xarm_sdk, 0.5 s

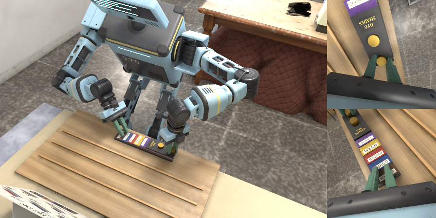R 498 111 790, 24 63 -74, 93 -36 0, 16. L 506 336 809, 0 0 -100, -85 53 0, 24. Camera 1271 534 1723, -71 -23 -67, -38 92 8
right.set_servo_cartesian([498.3, 110.5, 790.1, -179.8, -42.5, 69.0])
right.set_gripper_position(121)
left.set_servo_cartesian([506.2, 336.2, 808.6, 179.9, -0.2, -122.2])
left.set_gripper_position(182)

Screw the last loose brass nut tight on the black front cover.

right.set_servo_cartesian([498.6, 110.5, 784.9, -179.7, -41.8, 68.8])
right.set_gripper_position(122)
left.set_servo_cartesian([507.2, 336.6, 808.8, 180.2, 0.0, -183.2])
left.set_gripper_position(0)
